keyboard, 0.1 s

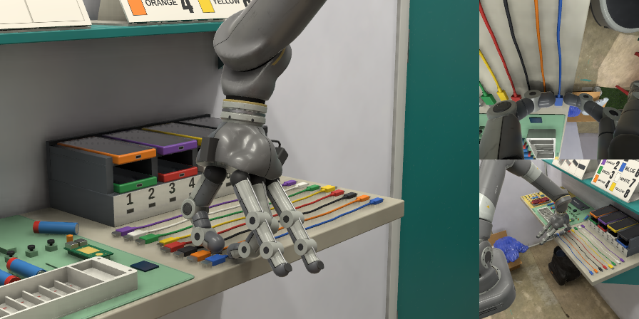R -22 344 971, -14 97 -20, 73 -3 -68, 13, tips 0 -18 156, 30 125 157, 0 17 160, -30 122 159. Camera 352, 0 22 98, 100 1 0

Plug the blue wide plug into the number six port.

> z3 thumb 0 -1 1
